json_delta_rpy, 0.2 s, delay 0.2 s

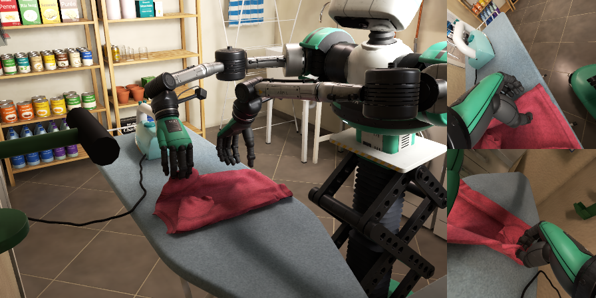R 608 -86 954, 0 0 -100, 12 99 0, 0, tips 17 42 122, 21 58 125, 4 56 125, -13 52 122, -28 54 110. L 424 -100 935, -3 22 -98, -7 97 22, 51, tips 15 -14 124, 21 -80 125, 4 -80 125, -12 -81 121, -28 -83 109. Base. Camera 963 750 1388, -45 -80 -38, -87 50 -2

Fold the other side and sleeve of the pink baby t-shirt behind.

{"left": {"position": {"x": 2.3, "y": -1.4, "z": -9.5}, "rotation": {"roll": 0.5, "pitch": 0.0, "yaw": -0.2}, "grip": 0.54}}
